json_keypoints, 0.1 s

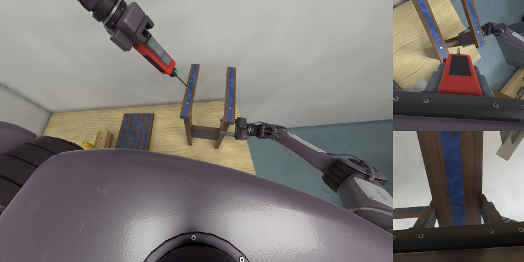R 458 -34 280, -12 99 1, -99 -12 1, 64. L 417 199 645, 18 -50 -85, -34 -84 42, 42. Base. Camera 116 17 892, 42 11 -90, 25 -97 0
{"right": {"points": [471.5, -153.7, 279.2, 499.3, -29.6, 280.1, 416.1, -39.3, 280.7]}, "left": {"points": [396.3, 258.7, 747.3, 406.9, 173.0, 658.4, 427.8, 224.9, 632.3]}, "base": [0.0, 0.0, 0.000]}

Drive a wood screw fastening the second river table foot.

{"right": {"points": [471.2, -152.0, 279.2, 493.8, -28.5, 280.2, 420.5, -37.1, 280.6]}, "left": {"points": [405.0, 305.5, 711.1, 418.3, 223.9, 620.4, 432.7, 268.0, 597.5]}, "base": [0.0, 0.1, 0.000]}
